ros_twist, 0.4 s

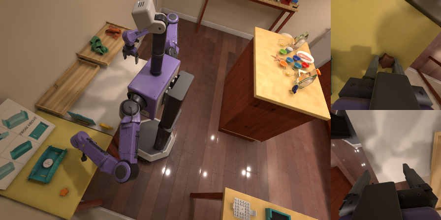R 383 -249 973, 0 0 -100, 100 5 0, 94. L 252 465 817, 0 0 -100, -90 -43 0, 41. Base. Camera -180 543 1865, 11 -49 -86, -89 -43 13

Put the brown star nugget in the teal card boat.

right_twist: {linear: {x: 0.000, y: 0.000, z: 0.000}, angular: {x: 0.00, y: 0.00, z: 0.00}}
right_gripper: {position: 0.094}
left_twist: {linear: {x: 0.012, y: 0.009, z: 0.049}, angular: {x: 0.00, y: 0.00, z: 0.00}}
left_gripper: {position: 0.033}
cmd_vel: {linear: {x: 0.000, y: 0.000}, angular: {z: 0.000}}
